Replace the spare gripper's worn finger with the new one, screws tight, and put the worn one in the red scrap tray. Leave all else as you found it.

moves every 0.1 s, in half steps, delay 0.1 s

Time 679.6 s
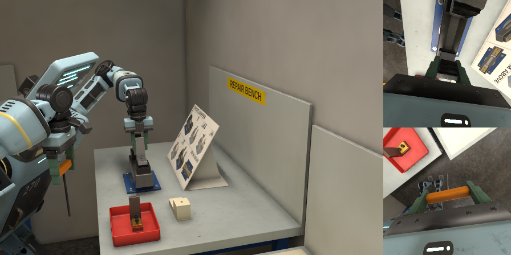C515 R408600498500600500490500401089e361581447 L443626625500600500597500524036e405557690

L500508500
L500506500
L499506498
L498506496
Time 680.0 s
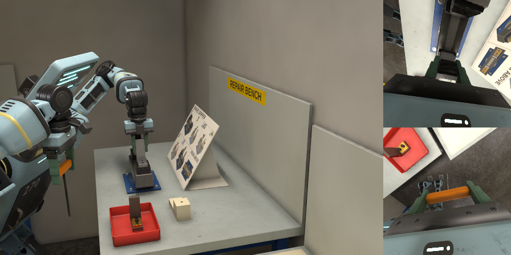C515 R408601498500600500490500401089e361581447 L443628625500600500597500524036e405558690

hold
L499502498
hold
hold
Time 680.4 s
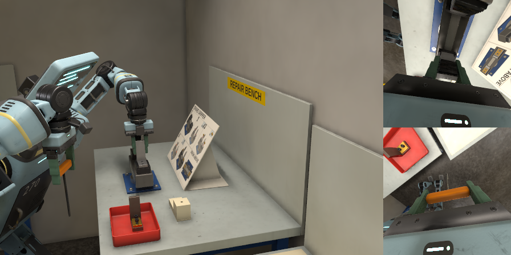C515 R408600498500600500490500401089e361581447 L443629624500600500597500524036e406558690

L498502501500500500516
hold
hold
hold
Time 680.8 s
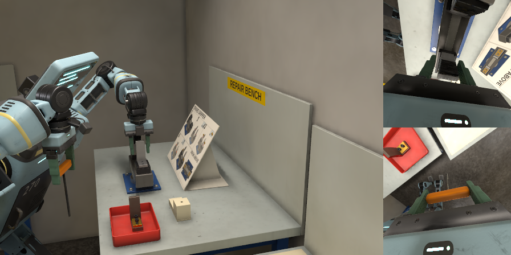C515 R408601498500600500490500401089e361581447 L443630624500600500597500524052e406558690

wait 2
L500490500
L500470500
L499446498e488492503
L496424500
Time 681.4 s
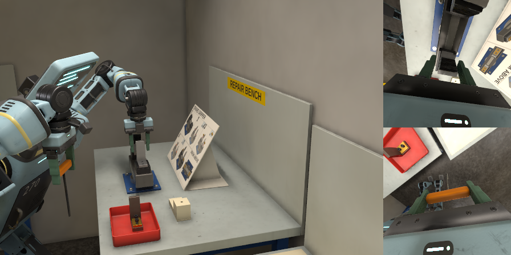C515 R408601498500600500490500401089e361581447 L443625624500600500597500524052e405557690

L477424502
L446434503
L427452505
L427464505
